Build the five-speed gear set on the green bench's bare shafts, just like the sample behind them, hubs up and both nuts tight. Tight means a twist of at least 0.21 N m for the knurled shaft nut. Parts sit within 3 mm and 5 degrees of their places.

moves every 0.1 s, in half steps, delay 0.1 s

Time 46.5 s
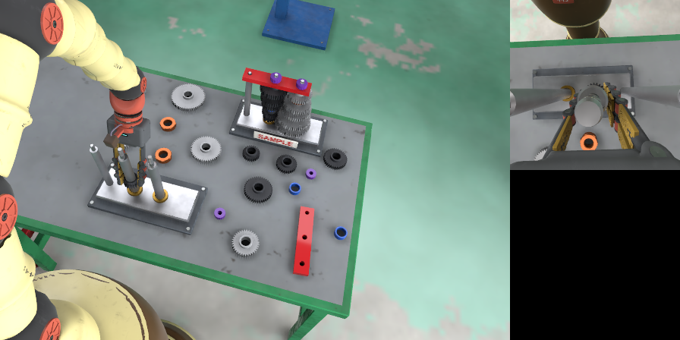C558 R429729384491594468403500526038e429577345

R501524494502500499515
R501508494
hold
hold
hold
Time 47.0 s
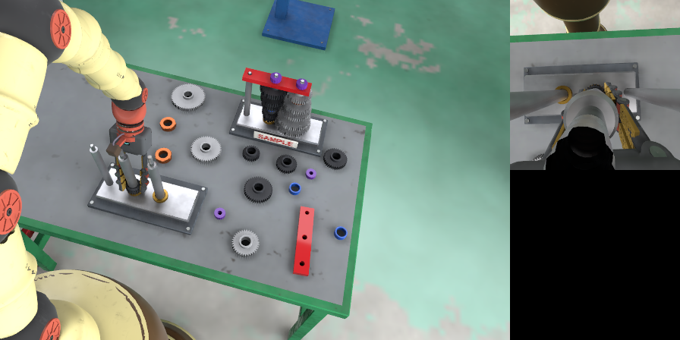C558 R429734384492595468403500526045e429581348

hold
hold
hold
R502486499
R501470497
R501448497
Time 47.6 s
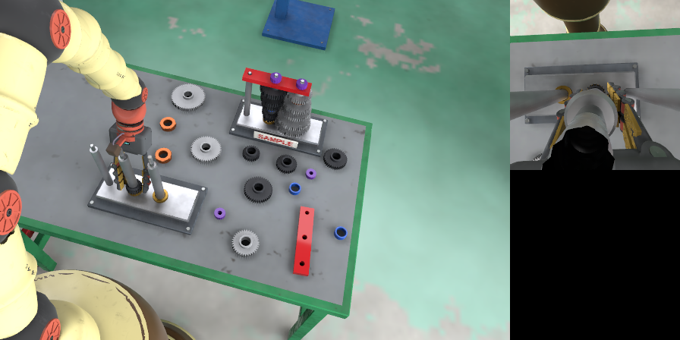C558 R429733384492595468403500526053e429580348

R501428497
R502406499
R502394499
R502388499
R502386499
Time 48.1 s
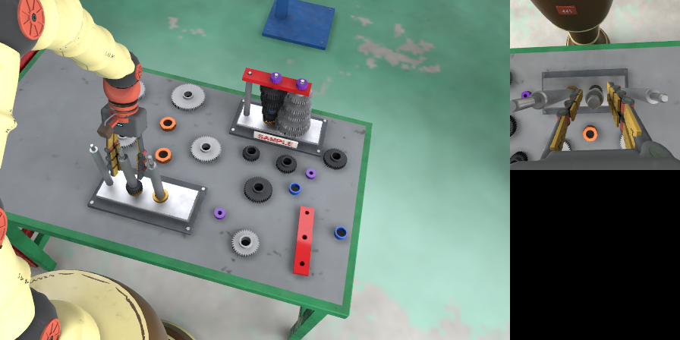C558 R429713384492595469403500526053e427568337

R503390501
R505400507500502500540
R509426520500500500540
R515454536502498499540
R519492557504498499540
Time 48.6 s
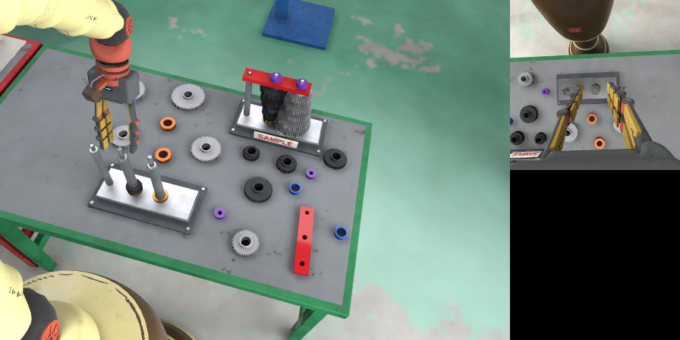C558 R430685387492595471403500526053e426556325

R522522572506498498540
R526542581508498497540
R527550586511498498540
R529552585511498498540
R530552586511498498539
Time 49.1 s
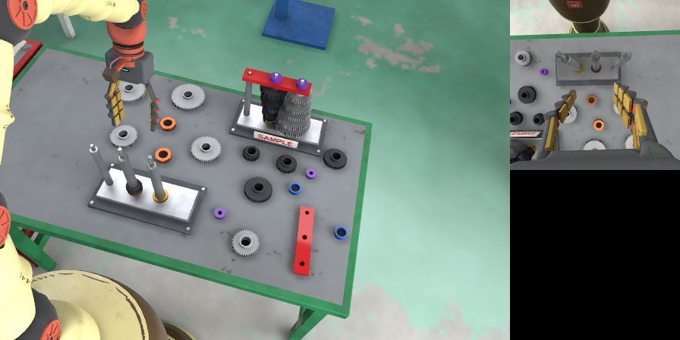C558 R437694408494597476403500524089e430568341

R528554587511498498500
R528554587513498498500
R528552587513498498500
R528552587512498497500
R528554587512496497500
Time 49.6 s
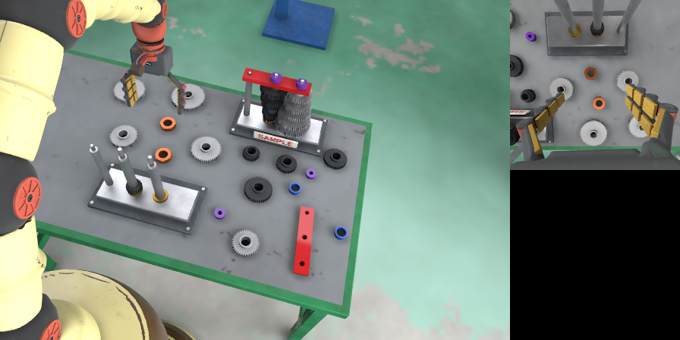C558 R444707431496598483403500523124e433582354

R529554589513496498500
R528554587513498498500
R528552587513498498500
R528552587513498498500
R527552586512498497500
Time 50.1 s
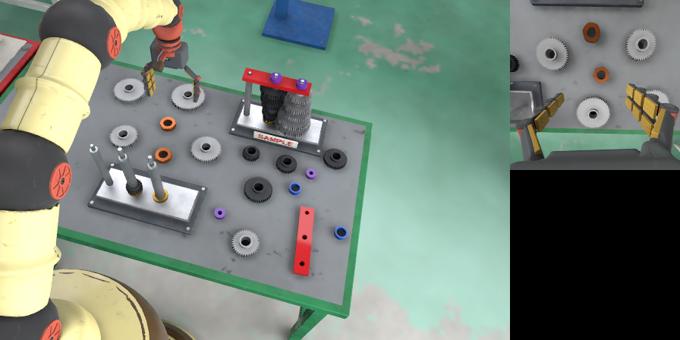C558 R451723455498600491402500520124e437604369

R523546574512498497500
R519538560511498498500
R514524541509498499500
R510514525
R505502511
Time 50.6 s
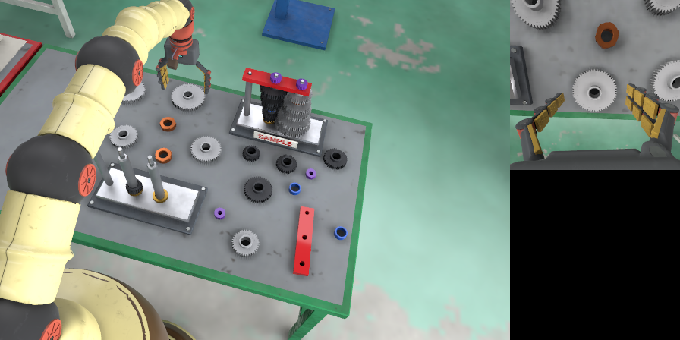C558 R457735474500600498402500518124e440627378

hold
hold
hold
hold
hold
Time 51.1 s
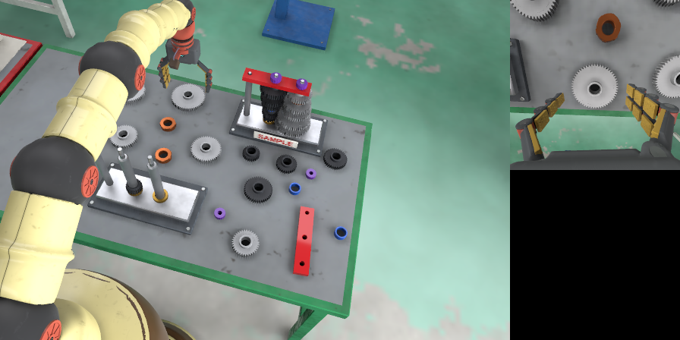C558 R458735476500600500402500518124e440629378

R501498494
hold
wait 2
R501504494
R500516493
R500530493
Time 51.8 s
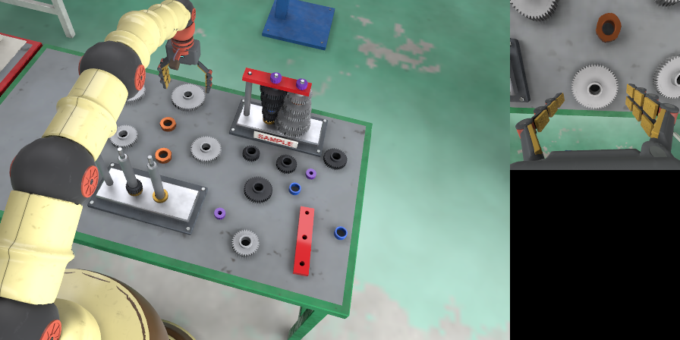C558 R458736476500600500402500518124e440629378

R501536494
R501530494
R501518494
R501504494
hold
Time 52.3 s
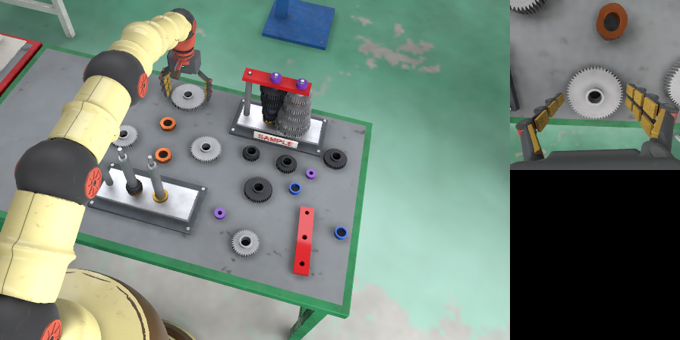C558 R458745475500600499402500518124e440635379

hold
R501496497503500501475
hold
R502496496500500500500
R501496494
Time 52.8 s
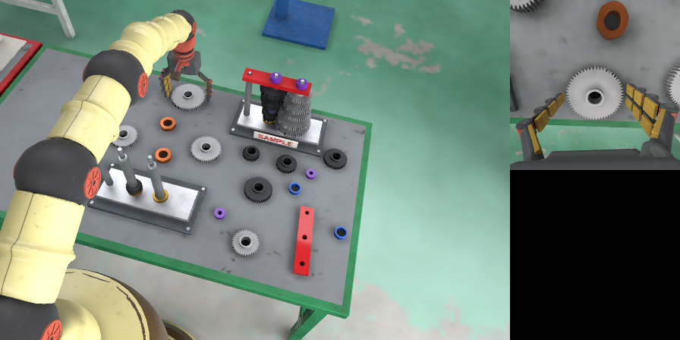C558 R458745475500600501402500518124e440635379

hold
hold
hold
hold
hold
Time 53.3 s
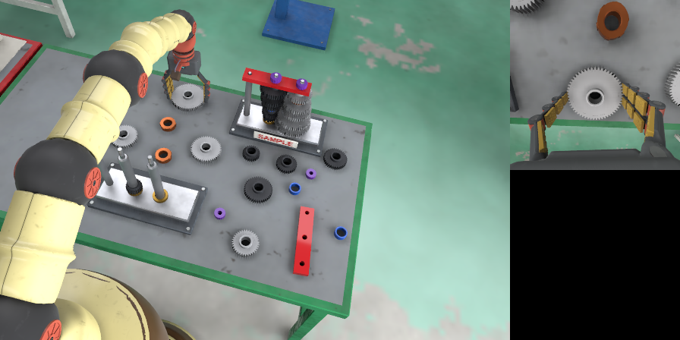C558 R458745475500600500402500518108e440635379

hold
hold
hold
R500486493
R498472487500502500500
R498452472500508500500
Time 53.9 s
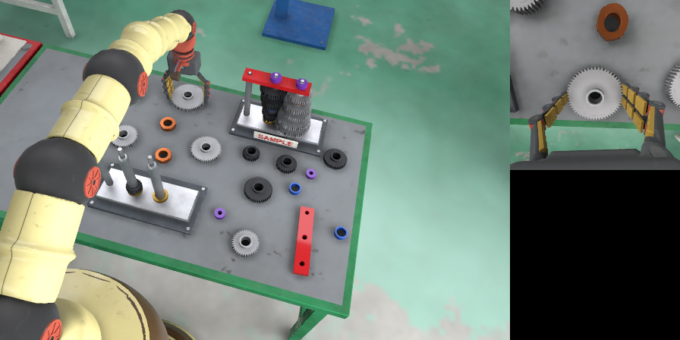C558 R458745474500600500402500518108e440634379

R498430458502512499500
R495412436503516501500
R493412418500522500500
R492420411498524501500
R492428411497524502500
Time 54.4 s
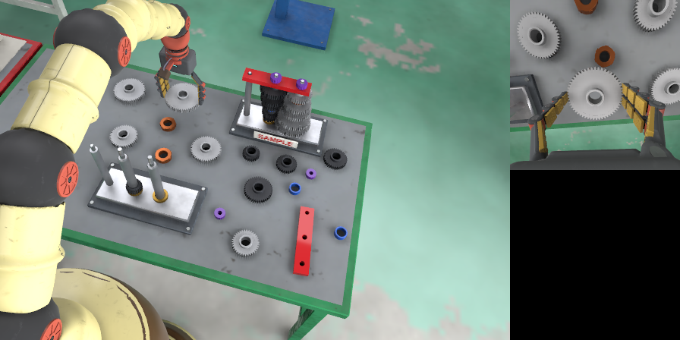C558 R455727456500600502407500536108e438601366

R494428410497526502500
R494426410497526499500
R493424408497526499500
R490424407498526501500
R491426409498524501500
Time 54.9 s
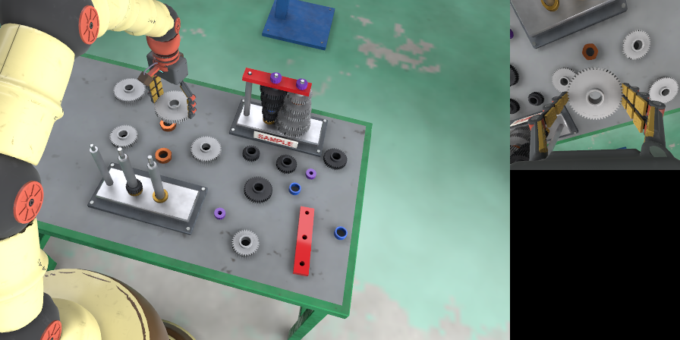C558 R453711434500600501417500556108e436581351

R493426408497524499500
R494426410497526499500
R492428411498526501500
R493430408498526501500
R492434406498526501500
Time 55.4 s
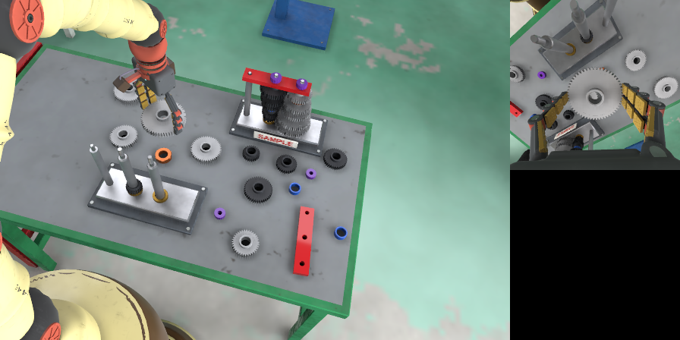C558 R450692406500600501435499576108e432558324

R492444404498526501500
R492458404497528499500
R492476411497526499500
R494486424498522501500
R496492445498516501500
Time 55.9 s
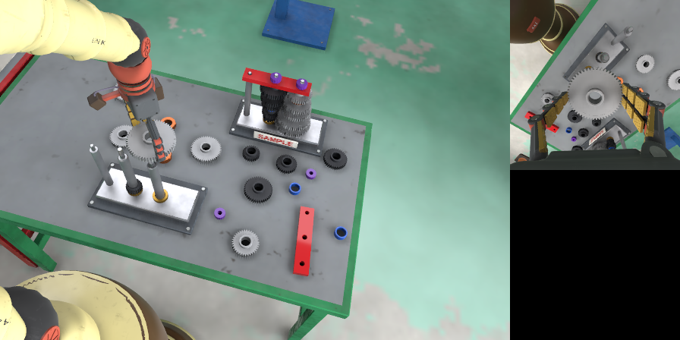C558 R447685383500600501453499588108e428550305

R498494465498510501500
R500492483
Re503494515
hold
hold
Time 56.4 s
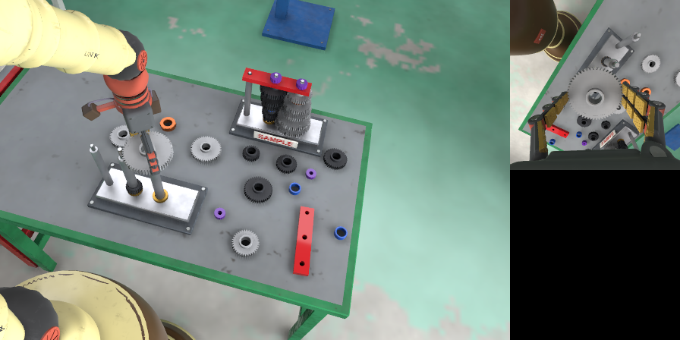C558 R447685377500600500459500591108e427547300

R502502499
R502514499
R502532499
R503546501
R502556499
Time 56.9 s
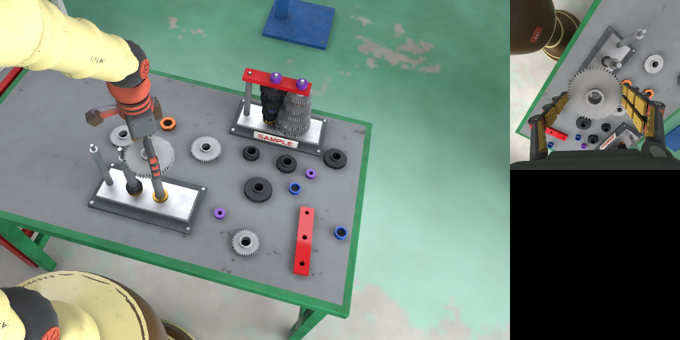C558 R447692378500600500459500591108e428549303

R501556497498500501500
R501550494496500508500
R502550499494500516500
R503544498491500523500
R503538498490500524500
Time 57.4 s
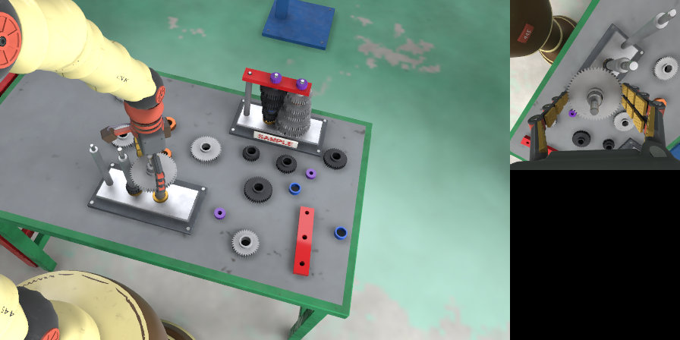C558 R447709378491600495458500591108e433557317

R502534499489500527500
R502536499489502527500
R503544498491502518500
R501552497495500511500
R501556497499500503500
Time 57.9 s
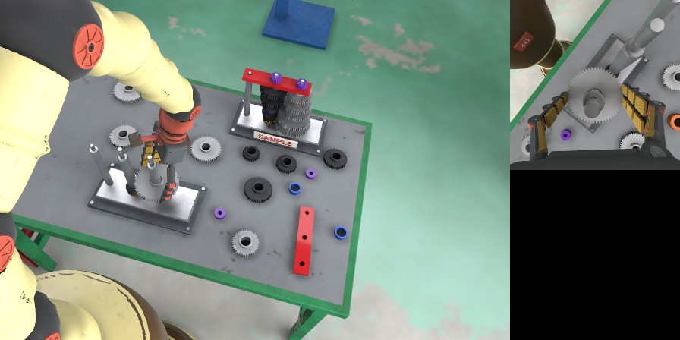C558 R448724378469594486459500591108e446571333

R501556497502500499500
R501540497502500496500
R499522496502500499515
R499504496
R501496497500500500500
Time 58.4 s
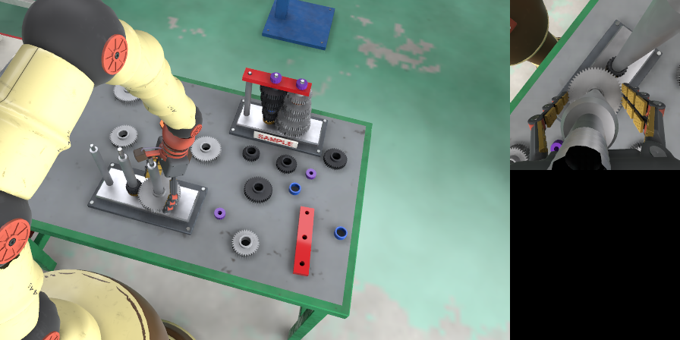C558 R448735378470595487459500591108e448578339

hold
hold
hold
hold
hold
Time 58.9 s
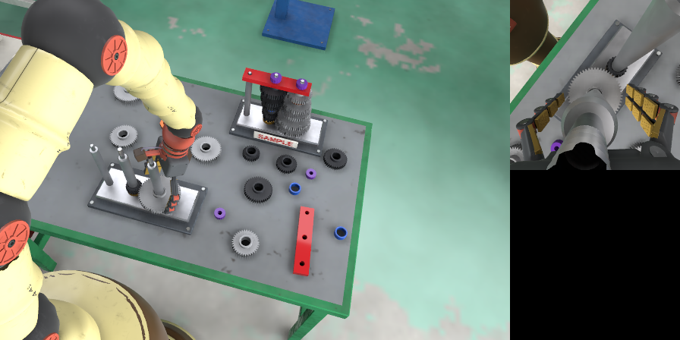C558 R448735378470595487459500591123e448578339

hold
R499486496
R501474497
R502456499
R502438499500500500460
R503418501500500500460
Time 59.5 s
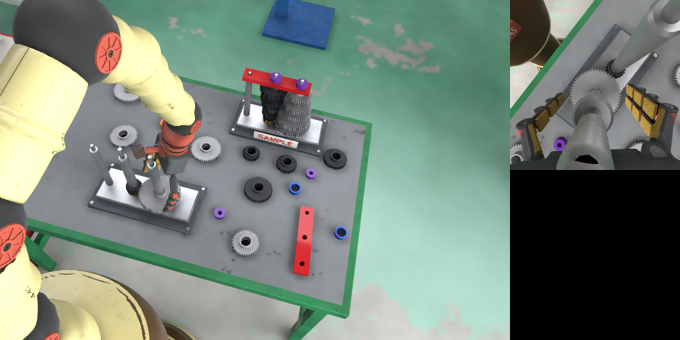C558 R448730378470595487459500591123e447575336

R507404503500498500460
R511400505499496498500
R516406509499496498500
R527428518501492497500
R540454526502490496500
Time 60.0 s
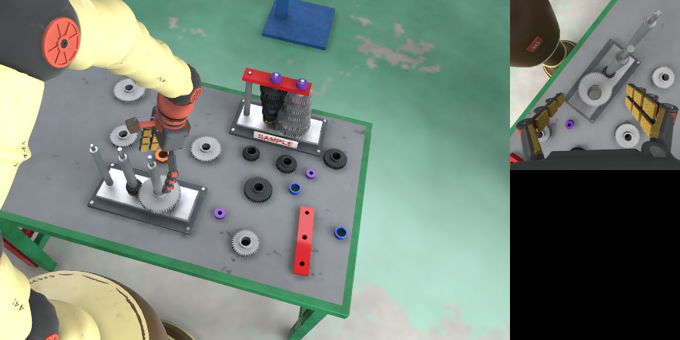C558 R450706379472595487457499590123e442561324

R554486536501486494500
R564510544504482492460
R570530546506480491460
R574542549508480490460
R575548550508480490500
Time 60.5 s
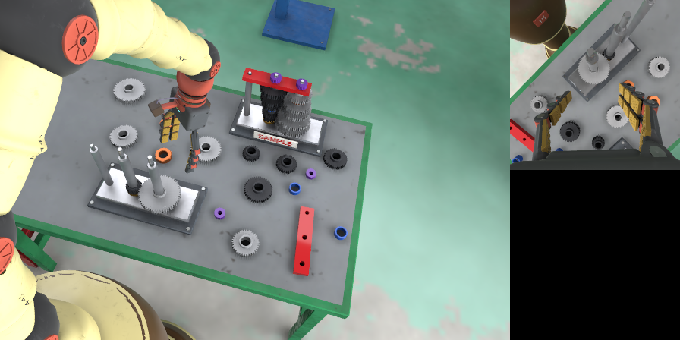C558 R467705391480597487443500582089e449567332

R578548551509478489500
R578548551509478489500
R575548550510478490500
R577550552512478489500
R575550550512478489500
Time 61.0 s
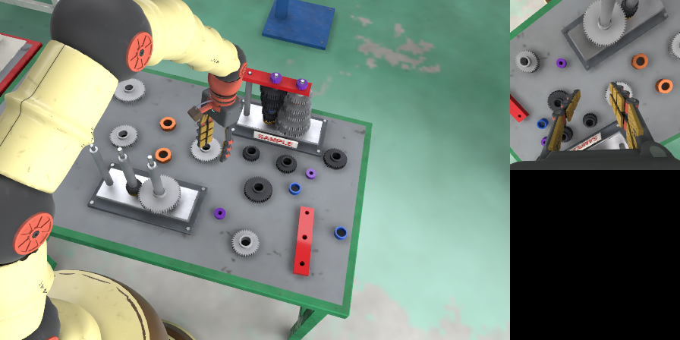C558 R486717404490599490429500570063e457578341

R574546549510480490500
R570542546512482492500
R560536539510484493500
R546530529508486494500
R531518520507490495500
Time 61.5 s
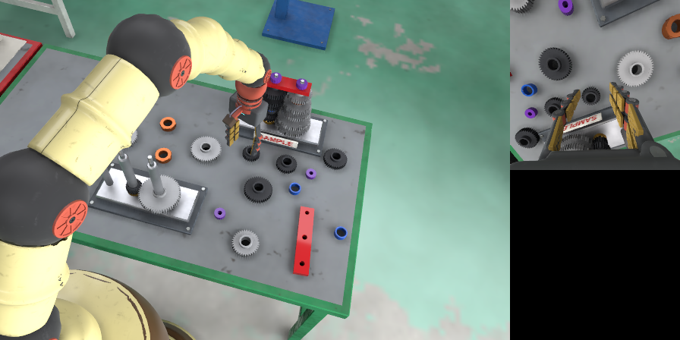C558 R506730417497600497417500556063e466593349

R518510512505494497500
hold
R500498500
R499496498502500499500
hold
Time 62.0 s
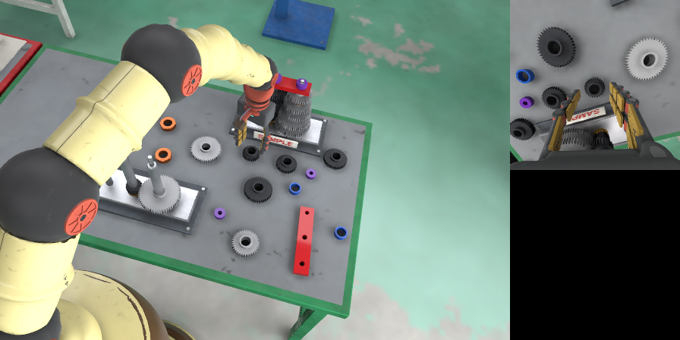C558 R511733420499600500414500552063e468597350

R499498498
R497504499
R497510499
R499520498
R502528499
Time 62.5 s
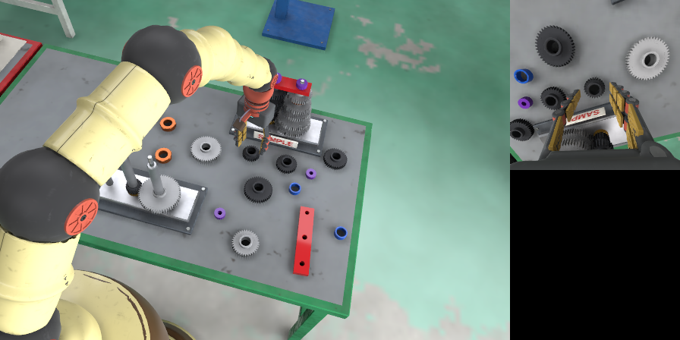C558 R511735421500600500414500552063e469599351

R500534500
R500530500
R498522497
R498510497
R498502497
